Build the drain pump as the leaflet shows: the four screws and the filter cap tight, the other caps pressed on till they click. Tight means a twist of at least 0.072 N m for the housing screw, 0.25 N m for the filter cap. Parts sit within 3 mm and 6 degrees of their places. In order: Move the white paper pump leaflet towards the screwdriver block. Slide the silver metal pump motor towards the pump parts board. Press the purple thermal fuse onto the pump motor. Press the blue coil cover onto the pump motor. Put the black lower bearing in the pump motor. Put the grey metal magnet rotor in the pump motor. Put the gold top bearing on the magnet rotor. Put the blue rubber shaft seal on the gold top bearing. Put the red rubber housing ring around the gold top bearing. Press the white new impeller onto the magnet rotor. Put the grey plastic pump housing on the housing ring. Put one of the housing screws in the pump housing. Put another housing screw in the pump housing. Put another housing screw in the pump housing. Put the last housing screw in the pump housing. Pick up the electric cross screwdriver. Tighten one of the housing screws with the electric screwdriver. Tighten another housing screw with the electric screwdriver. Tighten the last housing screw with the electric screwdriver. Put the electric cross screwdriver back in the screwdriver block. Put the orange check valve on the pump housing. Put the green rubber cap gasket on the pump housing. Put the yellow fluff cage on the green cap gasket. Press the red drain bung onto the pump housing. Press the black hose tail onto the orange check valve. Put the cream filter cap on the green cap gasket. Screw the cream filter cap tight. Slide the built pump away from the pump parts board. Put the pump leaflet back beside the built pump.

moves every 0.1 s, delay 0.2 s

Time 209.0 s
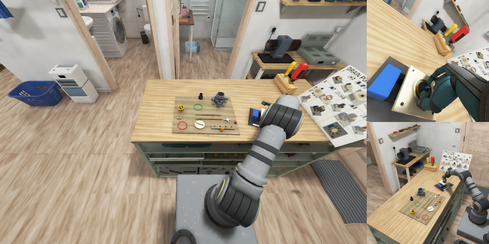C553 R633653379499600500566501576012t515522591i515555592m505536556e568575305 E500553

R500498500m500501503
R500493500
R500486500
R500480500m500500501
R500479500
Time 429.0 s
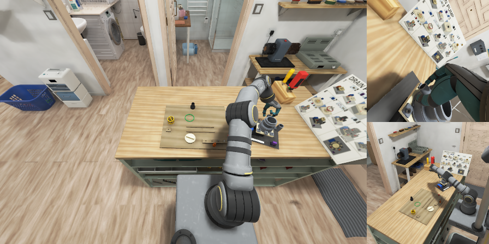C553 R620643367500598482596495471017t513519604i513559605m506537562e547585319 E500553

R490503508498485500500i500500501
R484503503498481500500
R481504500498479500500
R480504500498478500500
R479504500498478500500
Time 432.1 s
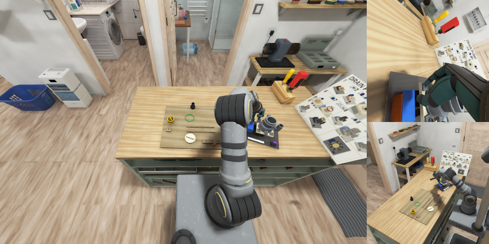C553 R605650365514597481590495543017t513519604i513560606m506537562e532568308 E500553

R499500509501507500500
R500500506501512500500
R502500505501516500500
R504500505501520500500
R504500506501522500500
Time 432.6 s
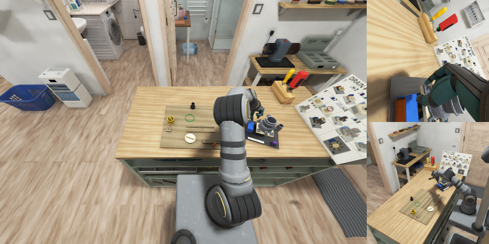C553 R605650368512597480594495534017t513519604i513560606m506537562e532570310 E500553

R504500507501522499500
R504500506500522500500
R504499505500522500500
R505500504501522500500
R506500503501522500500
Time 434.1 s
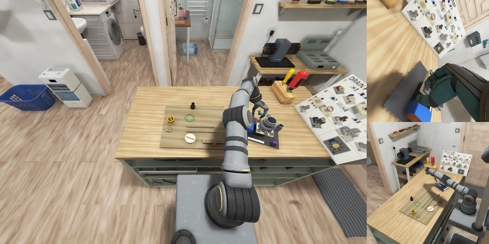C553 R609650372497598479591494460017t513519604i513560606m506537562e548594322 E500553

R500499499497491500500
R500500499495485500500
R500500498494481501500
R499500498493479501500
R499500497493478500500
R499499497492478500500
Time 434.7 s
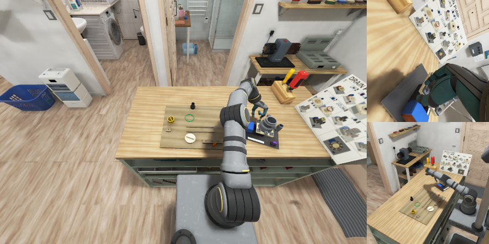C553 R609650371500597474597493475017t513519604i513560606m506537562e544591322 E500553

R499499497492478500500
R500499497492478500500
R500500497493478500500
R500500498493479500500
R500501497494481500500
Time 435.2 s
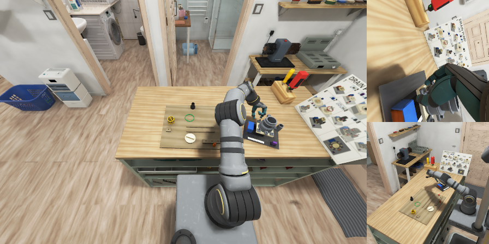C553 R609650370510593464599493509017t513519604i513560606m506537562e537584319 E500553

R502501495495485500500
R504500492497490501500
R504500490498495501500
R502500489
R500501493
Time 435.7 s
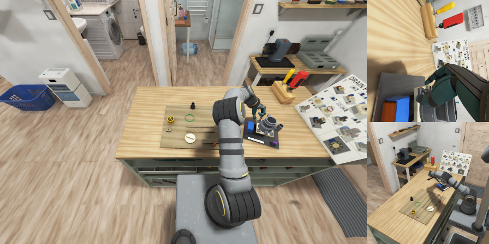C553 R610650368520590461594494535017t513519604i513560606m506537562e534578316 E500553

R498500496
R497500499
R497500501
R497500502
R497500502
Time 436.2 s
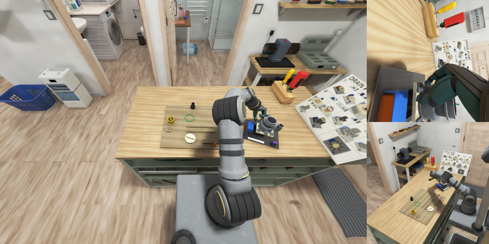C553 R610650365520589460593496538017t513519604i513560606m506537562e533576315 E500553

hold
R499500501
hold
hold
hold
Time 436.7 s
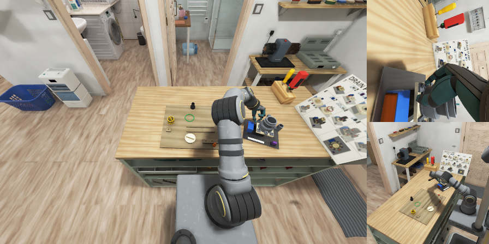C553 R609650365520589460593496537017t513519604i513560606m506537562e533576315 E500553

R500499501
R500499503
R499499503
R498500503
R497500501
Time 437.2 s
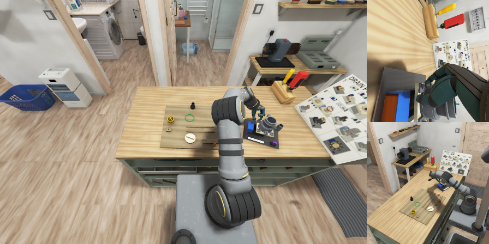C553 R608650366520589460593496537017t513519604i513560606m506537562e533577315 E500553

hold
R498499498
hold
R499499497
hold
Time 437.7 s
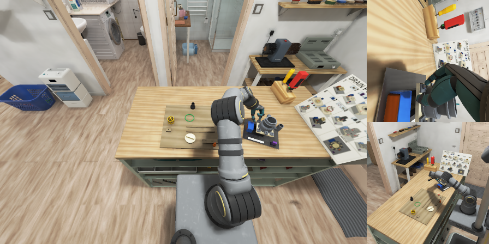C553 R607650366520589460593496537017t513519604i513560606m506537562e532577315 E500553

hold
hold
hold
R504501503
R507503507
R509505507
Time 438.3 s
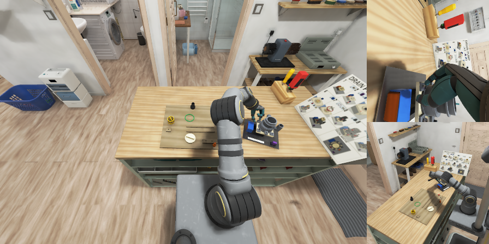C553 R607650366520589460593496537017t513519604i513560606m506537562e532576315 E500553

R509505506
R508504503
R508503501
hold
hold
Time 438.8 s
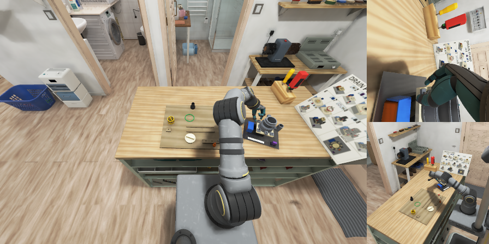C553 R610652368520589460593496537017t513519604i513560606m506537562e535579317 E500553

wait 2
R501500500
R502500500
hold
R502500500
hold
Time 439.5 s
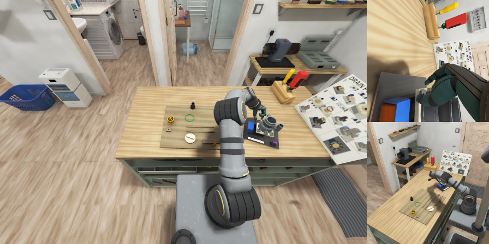C553 R612652368520589460593496537017t513519604i513560606m506537562e536580317 E500553

hold
hold
R497499501
R492497502
R487492502502499500500
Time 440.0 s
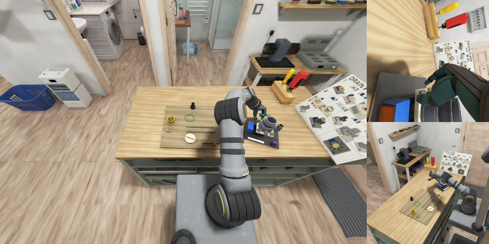C553 R612652368520589460593496537017t513519604i513560606m506537562e536580317 E500553

R485487500505498501500
R487485498510497504500
R490487496514496506500
R494490496514495506500
R495493497512496505500
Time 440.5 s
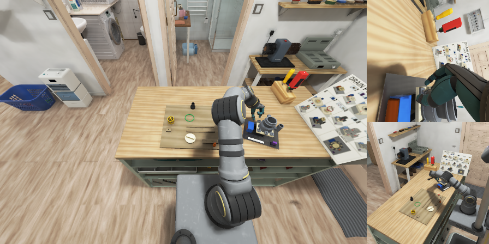C553 R607648369519593468592495539017t513519604i513560606m506537562e533575314 E500553

hold
R499498499
hold
hold
R507503498497502499500
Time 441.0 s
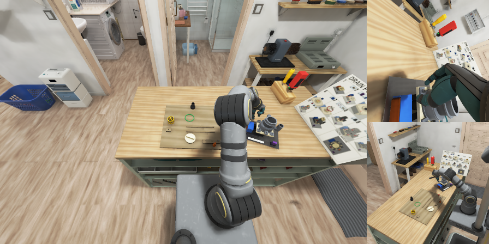C553 R605646368515597481590494543017t513519604i513560606m506537562e532567308 E500553

R513506497494504498500
R516509496493505497500
R515509497493505497500
R513507498
R511506501
hold
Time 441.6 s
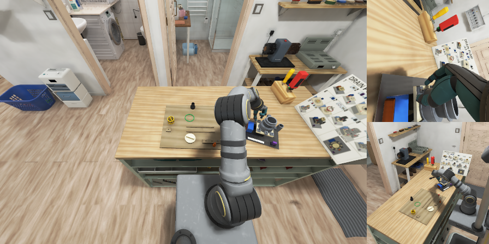C553 R610649366517595473592495538017t513519604i513560606m506537562e534572312 E500553

hold
R501500500
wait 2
R502500500m499500501
R504500500
R504501501
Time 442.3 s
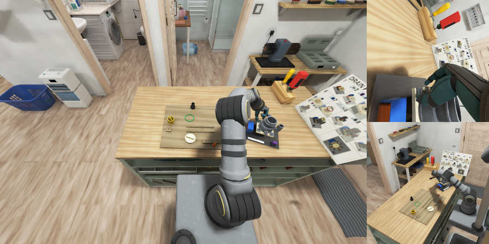C553 R612650367517594471593495537017t513519604i513560606m506537562e535574313 E500553

R505501501
Rm500501501
R505500500
hold
hold
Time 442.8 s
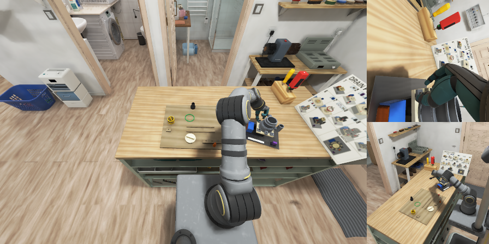C553 R613650367518594471592494538016t513519604i513560606m505536562e536574314 E500553

hold
Rm501501501
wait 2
Rm500501501
R501500497
R497499496m500501501
R493498495
R487493496503499502500
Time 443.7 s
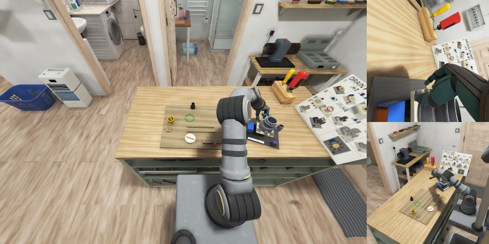C553 R614650367518594471592494538017t513519604i513560606m505537563e536574314 E500553

R483489499505497503500
R480486502507495503500m500500499
R481487503507495503500m500499499
R487491502505497502500
R494495501
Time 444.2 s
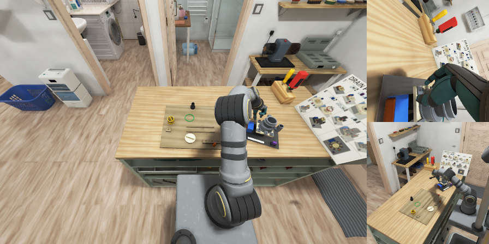C553 R607646367516596478591495541017t513519604i513560606m505537563e533569310 E500553

hold
hold
hold
R501488500t500498500i500502499
R503476499t500493500i500507500
R510464494500498500500i500507500
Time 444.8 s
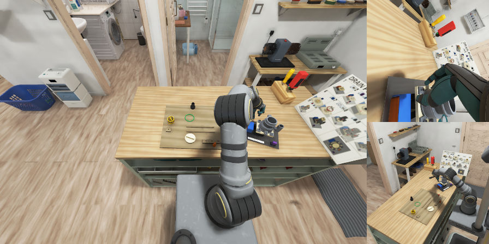C553 R604645368515597481590494542017t513519604i513560606m505537563e532566307 E500553

R517461488501496501500
R519468486503491503500
R517479487505486505500
R516488488506481506500
R517492487506480507500
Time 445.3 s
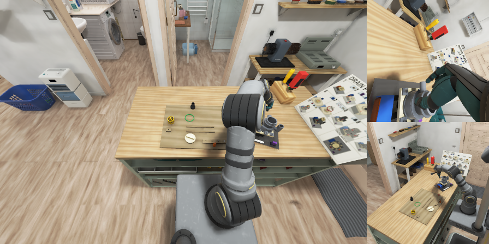C553 R608633365515597482589495545026t513513604i513566606m505536562e536560299 E500553

R519494485506480507500
R521495484506480507500
R522497483506480506500
R522499483507480506500
R520502485507480506500
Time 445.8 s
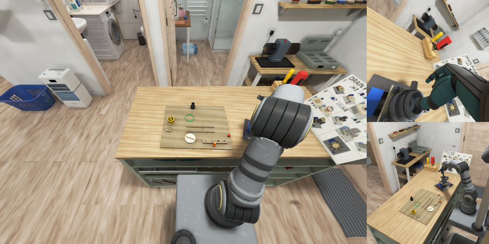C553 R616628360508599494573498568027t513512604i513567606m505536562e547553287 E500553

R519504488507480506500
R518508489506482506500
R518513489505485505500
R516521488503490503500
R514529490502495501500
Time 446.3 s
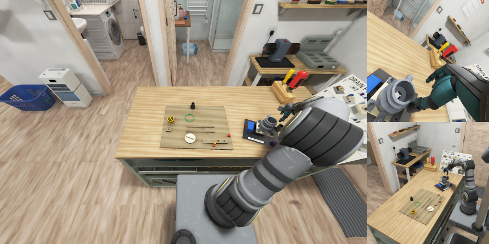C553 R625629353498600505548496588027t513512604i513567606m505536562e560553279 E500553

R509531493
R505528496
R502518498
hold
hold
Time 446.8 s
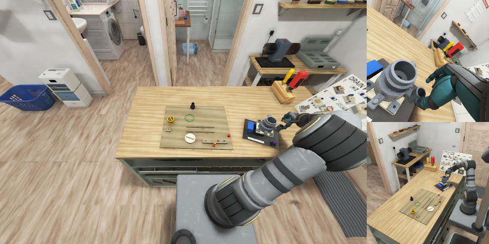C553 R631640349495600508540494591027t513512604i513567606m505536562e569558279 E500553

hold
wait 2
R500500502
R501501503
R501501504
R501500503
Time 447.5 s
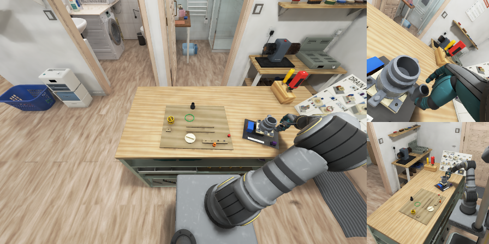C553 R631643349495600508540494591027t513512604i513567606m505536562e571558279 E500553

R501499503
hold
R501500503
hold
hold
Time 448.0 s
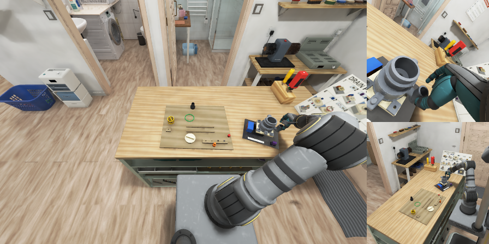C553 R631643350495600508540494591027t513512604i513567606m505536562e571559280 E500553

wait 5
R500499501
hold
hold
hold
R500500499
R499500498
R499499498
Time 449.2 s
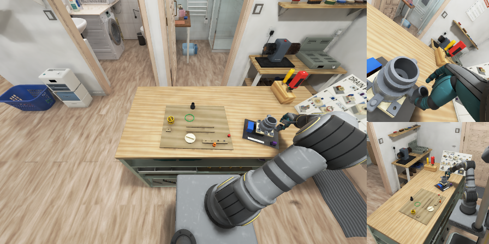C553 R631643351495600508540494591027t513512604i513567606m505536562e571559280 E500553

R498497498
hold
hold
hold
R500500500
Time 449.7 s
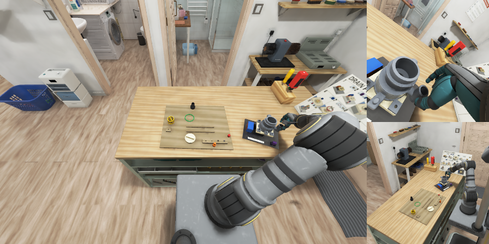C553 R631642350495600508540494591027t513512604i513567606m505536562e571558279 E500553

hold
R500498500
R500490499
R498481497
R492474491
R487474486
R489482488
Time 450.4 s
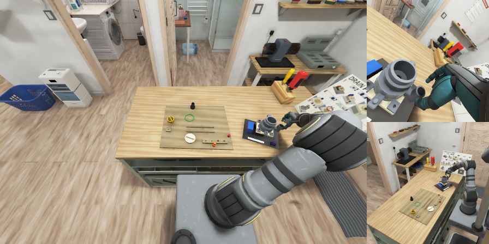C553 R631639349495600508540494591027t513512604i513567606m505536562e569557278 E500553

R494491494
hold
hold
hold
R495490503t500506500i500494500
R490481507500501500500t500512500i500489500
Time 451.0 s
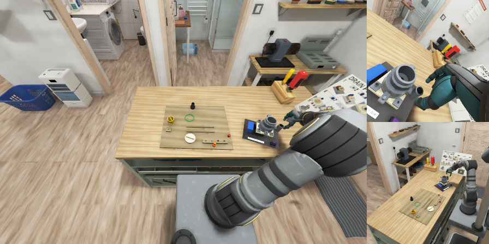C553 R627632345495600508540494591027t513512604i513567606m505536562e563553275 E500553

R481481513499506499500t500512500i500487500
R475490518498512499500t500503499i500496499
R470501522497517498500t501512497i502487496m500500498
R468508523497520497500t500503500i500498500m499500500
R465512523498521497500i499500501m500500501
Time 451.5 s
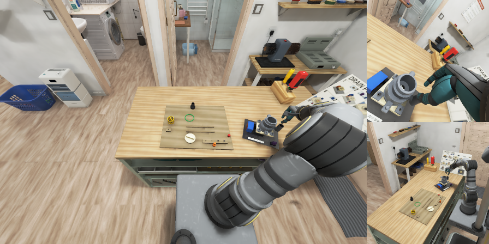C553 R622627349497600507546495589011t513523604i513555605m505536562e557551275 E500553

R462514523498520497500t500502500i500498500m500500501
R457517518498520497500t500498500i500501500
R453519513498520496500t500499500
R448519505498520496500
R444518496497520497500
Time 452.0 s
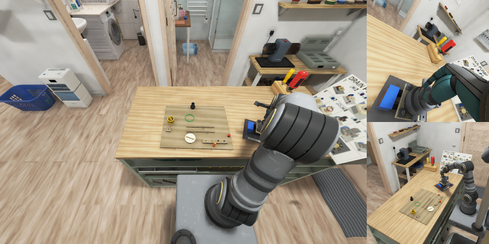C553 R608631357501600504568496573003t513528604i513550605m505536562e546550281 E500553

R442517487497520498500
R441516481497519498500
R442516477497518498500
R444516474497517498500
R447515473496518499500
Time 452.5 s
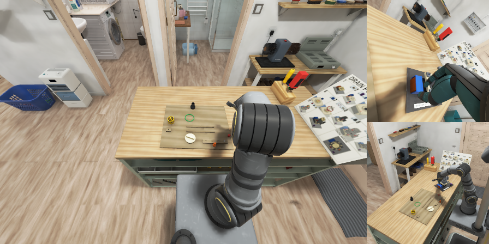C553 R584640356506600498587495550006t513526604i513552605m505536563e532550282 E500553

R452514475496520499500
R457514478496518499500
R461516481497513500500
R466518484
R474519487e492505504
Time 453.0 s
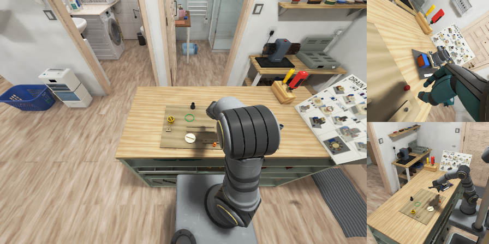C553 R561646344508599492597494524006t513526604i513552605m505536563e525551281 E500553

R484516491
hold
hold
R500501500
hold
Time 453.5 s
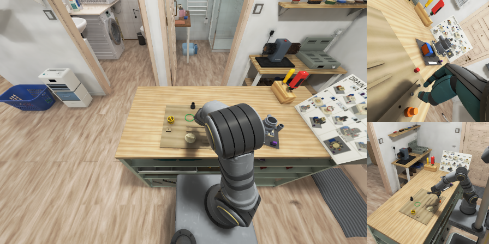C553 R549654338507599490599494516006t513526604i513552605m505536563e521552282 E500553

hold
R501507500
R501515500
R500519500
R500518500500501500500
R500516500
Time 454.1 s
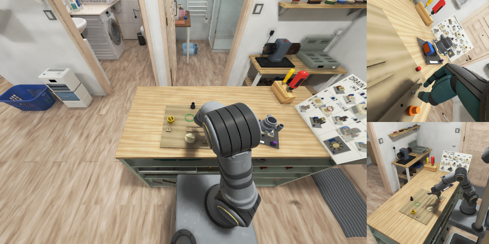C553 R548656338507599490599495516006t513526604i513552605m505536563e520553284 E500553

R500514500
R500509500
hold
Rt500500501
Rt500499501
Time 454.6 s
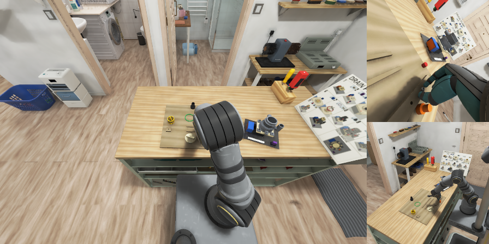C553 R548663337507599490599494515006t513526604i513552605m505536563e516557288 E500553

hold
hold
R502503500
Rt500498501
R502504500
R502504500
Rt501498501
hold
Rt501497501
R502504500499500499500
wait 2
R501498499
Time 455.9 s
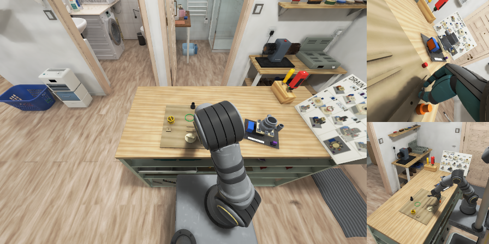C553 R548663338507599490599495515006t512527605i513552605m505536563e516556288 E500553

R501492499
R500484500t501498500
R500477500t500500499
R500476500t500501499
R501479500t499501500
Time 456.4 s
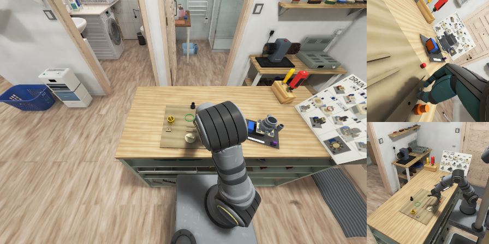C553 R548660337507599489599495515008t513524605i513552605m505536563e518555286 E500553

R501486501
Rt500501500
hold
hold
hold
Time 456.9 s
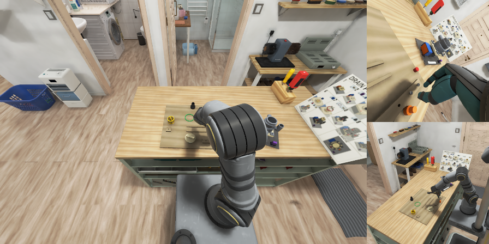C553 R548652338507599489599494515007t513525605i513552605m505536563e522552281 E500553

R500500500
R499500500 B500499500
R498500501 B500498500
R498500501 B499497500
R497500501 B499496500
R496500501 B499496500
R495500502 B499495500
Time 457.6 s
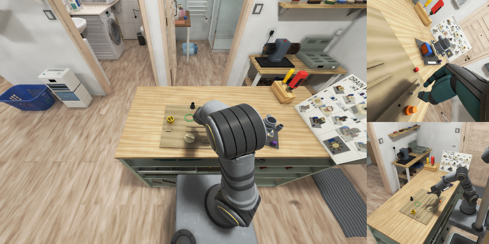C553 R547652338507599489599494515006t513526605i513552605m505536563e522552281 E500553

R493500502 B499494500
R493499502 B499493500
R492500502 B499493500
R491500502 B498492500
R490500502 B498491500
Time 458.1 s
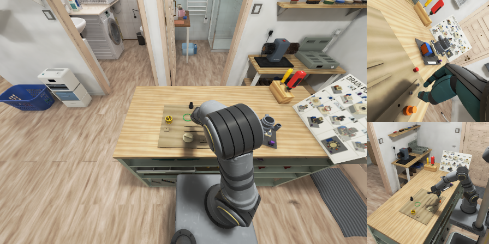C553 R545652338508599489599494515006t513526605i513552605m505536563e521552282 E500553

R490500503 B498490500
R489500503 B498490500
R488500503 B498489500
R487499503 B498489500
R486500504 B498488500
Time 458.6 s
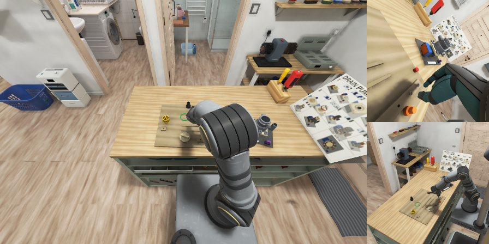C553 R540652339508599489599494515006t513526605i513552605m505536563e519553282 E500553

R485500503 B497487500
R485500503 B497487500
R485499503 B497486500
R484500504 B497486500
R483500504 B497485500
